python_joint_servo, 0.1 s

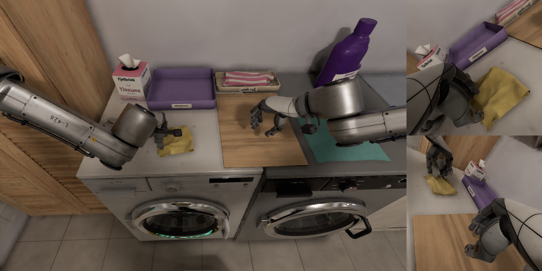R joints 87 78 -115 129 21 -19 72, 560 -187 92, 10 11 -99, 69 71 15, 29, tips 15 28 134, 25 73 135, 6 74 135, -11 74 131. L joints 90 55 -117 135 25 -72 125, 555 137 45, 6 0 -100, -100 -7 -6, 34, tips 14 -26 135, 25 -75 136, 7 -76 135, -12 -76 131. Torso joints 704. Base. Head 0 49. Camera 134 -1 550, 66 0 -75, 0 -100 0
right.servo_j([1.526, 1.366, -2.001, 2.251, 0.370, -0.333, 1.248])
right.gripper.move(0.029)
right.move_thumb(0.015, 0.028, 0.134)
right.move_index(0.025, 0.073, 0.135)
right.move_middle(0.006, 0.074, 0.135)
right.move_ring(-0.011, 0.074, 0.131)
left.servo_j([1.572, 0.963, -2.045, 2.351, 0.443, -1.262, 2.183])
left.gripper.move(0.034)
left.move_thumb(0.014, -0.026, 0.135)
left.move_index(0.025, -0.075, 0.136)
left.move_middle(0.007, -0.076, 0.135)
left.move_ring(-0.012, -0.076, 0.131)
torso.move(0.704)
base.move(0.000, 0.000, 0.000)
head.move(0.000, 0.851)

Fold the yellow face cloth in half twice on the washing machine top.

right.servo_j([1.527, 1.366, -2.001, 2.253, 0.370, -0.333, 1.248])
right.move_index(0.025, 0.074, 0.135)
left.servo_j([1.551, 1.054, -2.079, 2.352, 0.294, -1.125, 2.072])
left.gripper.move(0.028)
left.move_thumb(0.015, -0.030, 0.135)
left.move_index(0.025, -0.074, 0.136)
left.move_middle(0.006, -0.075, 0.135)
left.move_ring(-0.012, -0.074, 0.131)
